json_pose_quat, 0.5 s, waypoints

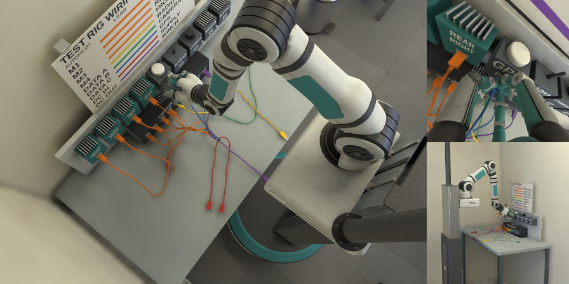R 614 77 1039, 79 -2 -61, -23 -94 -27, 6, tips 0 -9 140, 7 -2 139, 5 8 140, -4 14 142, -12 -11 142. Base. Camera 192 420 2126, 16 -24 -96, -79 -61 2
{"arm": {"position": [0.614, 0.077, 1.039], "rotation": [0.069, -0.882, 0.165, -0.437], "gripper": 0.006, "thumb": [0.000, -0.009, 0.140], "index": [0.007, -0.002, 0.139], "middle": [0.005, 0.008, 0.140], "ring": [-0.004, 0.014, 0.142], "little": [-0.012, -0.011, 0.142]}, "base": [0.000, 0.000, 0.000]}

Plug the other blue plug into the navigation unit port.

{"arm": {"position": [0.622, 0.076, 1.040], "rotation": [0.066, -0.884, 0.166, -0.431], "gripper": 0.000, "thumb": [0.000, 0.001, 0.133], "index": [-0.010, 0.003, 0.125], "middle": [-0.006, -0.009, 0.125], "ring": [0.006, -0.008, 0.124], "little": [0.010, 0.006, 0.124]}, "base": [0.000, 0.001, 0.000]}
